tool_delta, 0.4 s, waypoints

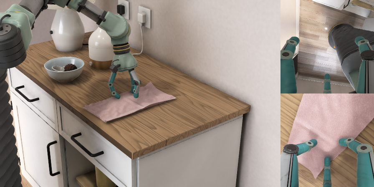R -43 737 1517, 16 97 -18, -62 23 75, 60, tips 0 -37 147, 36 20 146, -31 18 146. L -683 460 1528, 0 100 0, 99 0 -15, 142, tips 0 82 147, 71 -41 147, -71 -41 147. Camera 757, 0 44 90, 100 0 0

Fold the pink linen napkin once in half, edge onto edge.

R495498501500500500517t500494500i509508501m494504500 L500500500500500500500
